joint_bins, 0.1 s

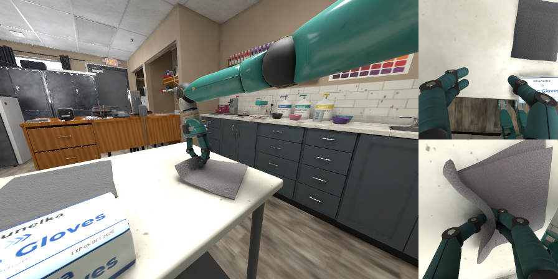R joints 84 50 -76 51 -86 94 4, 553 -334 887, -23 -5 -97, -94 -23 24, 2, tips 0 -11 146, 12 7 148, -12 9 148. L joints 85 76 -47 104 -91 98 -42, 499 291 1116, 29 0 -96, 1 -100 0, 70, tips 0 44 146, 12 -42 147, -12 -43 147. Torso joints 478. Head -40 14. Camera 179 -60 1082, 74 -63 -25, -65 -76 0

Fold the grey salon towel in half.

127 129 129 124 130 128 136 0 128 128 128 128 128 128 128 128 128 128 128 128 128 128 128 128 141 128 128 128 128 128 128 128 128 128 128 128 128
